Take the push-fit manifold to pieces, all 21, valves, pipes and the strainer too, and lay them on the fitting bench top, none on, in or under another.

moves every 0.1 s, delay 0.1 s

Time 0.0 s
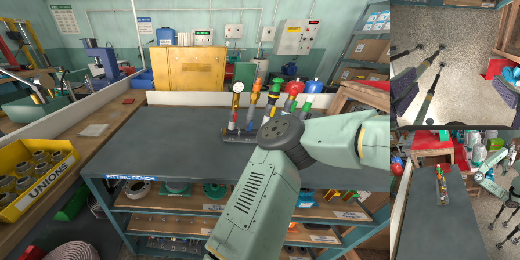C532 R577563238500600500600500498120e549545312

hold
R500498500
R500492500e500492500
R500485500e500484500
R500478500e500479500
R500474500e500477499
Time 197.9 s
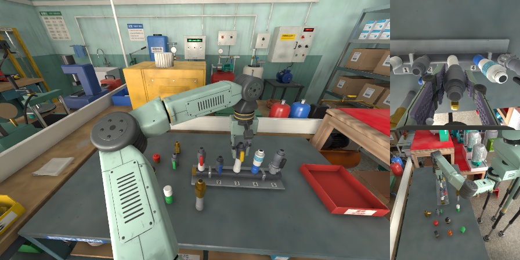C532 R542588355510600500599490494033e456546317

R500498500500500498500
R500497500500500496500
hold
hold
R500498500500500497500
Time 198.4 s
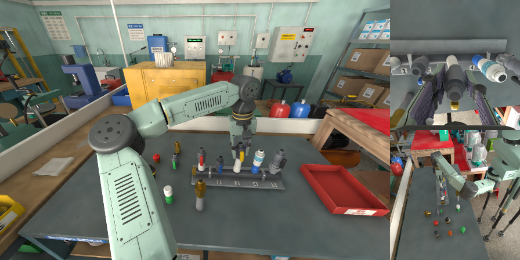C532 R542588355512599500599488494033e455547317

R499498501500500496500
hold
hold
R500498500500500497500
R499498500500500496500
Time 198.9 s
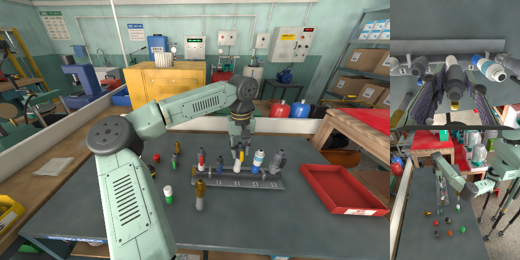C532 R542588355515599499599485494033e454548317

hold
hold
R500499500500500496500
R500499500500500495500
hold
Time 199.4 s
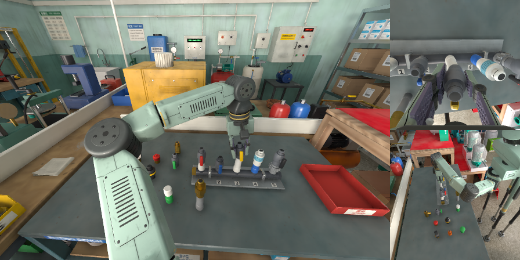C532 R542588355518598499598482494033e452549316

hold
R500499500500500496500
R500499500500500495500
hold
R500499500
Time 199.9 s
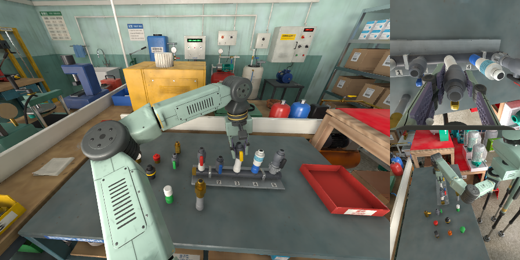C532 R542588355521598499598479494033e450551316

hold
hold
R499499500500500496500
R498499500500500495500
hold
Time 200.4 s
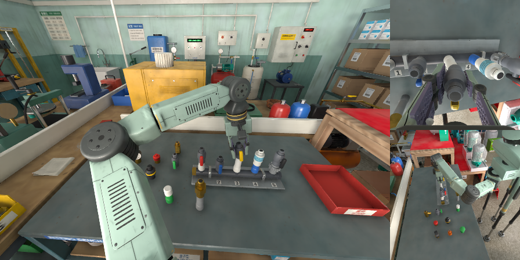C532 R542588355523597499597477494033e450551316

hold
R499498500500500496500
R498498499500500495500
hold
hold
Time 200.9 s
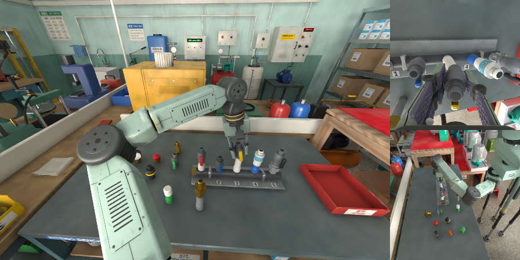C532 R541588355526597499596474494033e448553315

R498498500500500496500
R497498499500500495500
hold
hold
R497498500499500496500
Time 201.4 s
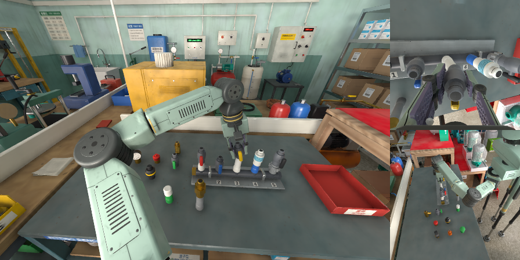C532 R541588355529596500596471494033e446554314

hold
R497498500500500496500
hold
hold
hold
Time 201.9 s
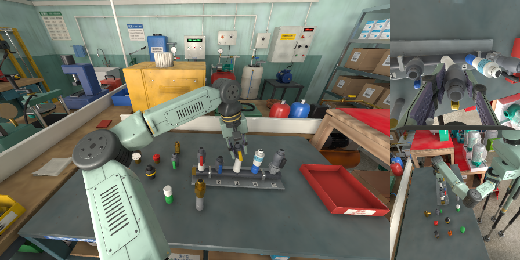C532 R541588355531595500595469494033e445555314

R497497500
hold
hold
R496497500
hold
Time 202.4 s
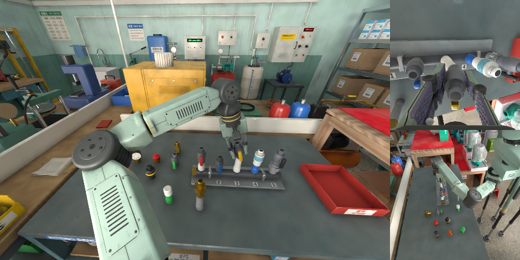C532 R541588355532595500595468494033e445556314

hold
R495497500
R495496500
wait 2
R495497501
R494497501
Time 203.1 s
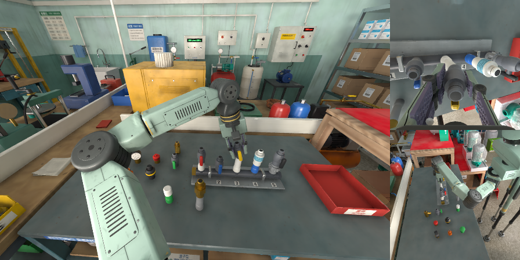C532 R541587355533594499594467494033e444556313

R494497501500500500500
hold
hold
hold
R494497500
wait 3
R493497501
hold
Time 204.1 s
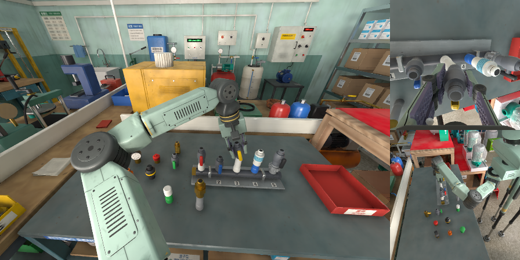C532 R540587355534594499594466493033e444556313

hold
hold
R494497501
hold
hold
R494497500
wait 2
R494497500
R494496500
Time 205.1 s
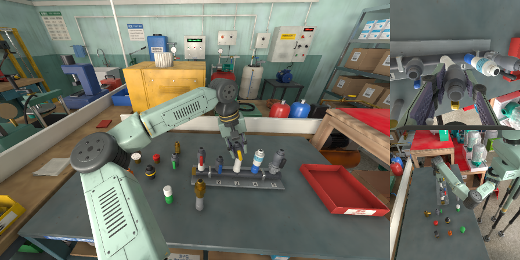C532 R540587355534594499594466493033e444557313

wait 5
R494496501
R493496501
hold
hold
hold
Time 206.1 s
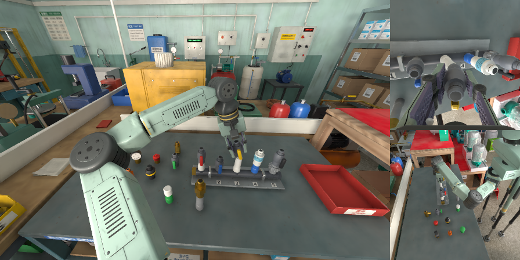C532 R540586355535594499594465493033e443557313

hold
R499497500e501494498
R498491500
R495485499
R493483495500500501500
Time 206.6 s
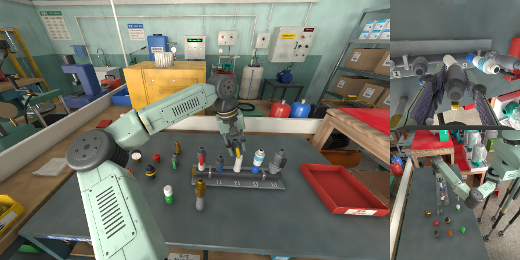C532 R538583355533594499594467494033e444554312

R491487484500500504500
R492493473500500507500
R492498463500500511500
R492504457499500515500
R493512456499500516500
